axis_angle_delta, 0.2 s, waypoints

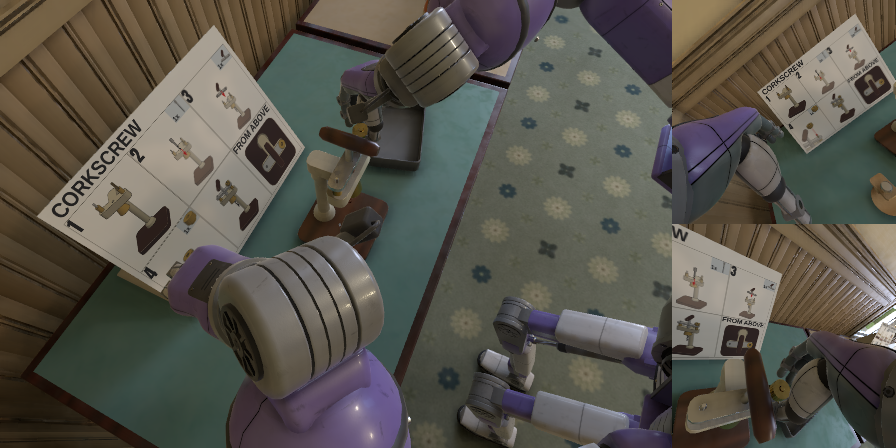R 551 -41 240, 0 0 -100, 82 -57 0, 34, tips 15 22 125, 24 72 125, 6 71 125, -10 40 66. L 530 276 297, 0 0 -100, -100 0 0, 96, tips 15 12 123, 21 -106 124, 4 -106 125, -13 -107 122. Camera 375 329 702, 25 -40 -88, -87 -48 -3

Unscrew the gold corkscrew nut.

right position: 0.0 0.0 0.0; rotation: -0.33 0.20 0.92 0.2; gripper: 3.0; thumb: 0.0 0.4 0.0; index: 0.0 -0.2 0.0; middle: 0.0 -0.3 0.0; ring: 0.0 0.0 0.0
left position: 0.0 0.0 0.0
